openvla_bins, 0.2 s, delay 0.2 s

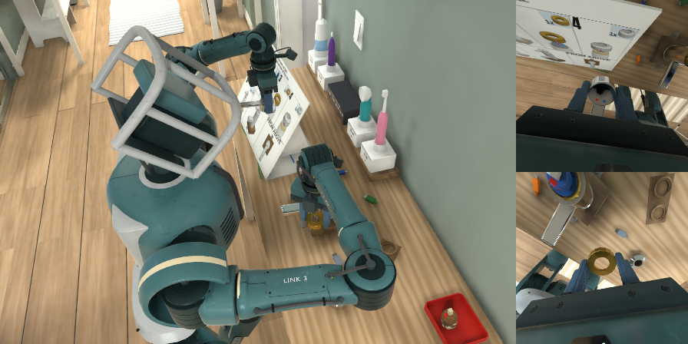R 143 118 1137, 8 70 71, 89 28 -37, 48. L 25 -196 1307, 8 69 72, 22 69 -69, 44. Base. Camera 1062, -9 -70 -71

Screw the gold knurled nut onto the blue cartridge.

131 107 130 128 128 128 88 128 128 128 128 128 128 79 128 128 128
